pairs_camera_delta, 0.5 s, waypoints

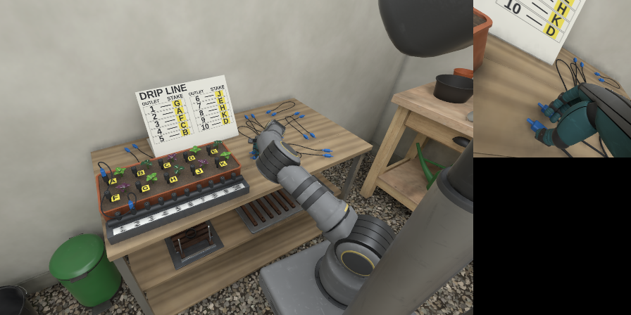R 85 -21 1104, -17 78 61, -8 -63 78, 21, tips 13 23 105, 18 56 105, 3 56 105. Base. Camera 1544, 0 -78 -63

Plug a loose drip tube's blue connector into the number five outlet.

position x=+1 y=+18 z=+16 rotation rx=-0.4 ry=+0.3 rz=+0.5 grip=+1 thumb thumb_x=+0 thumb_y=+0 thumb_z=+0 index index_x=+0 index_y=+1 index_z=+0 middle middle_x=+0 middle_y=+0 middle_z=+0 | base forward=+0 left=+0 turn_left=+0.0
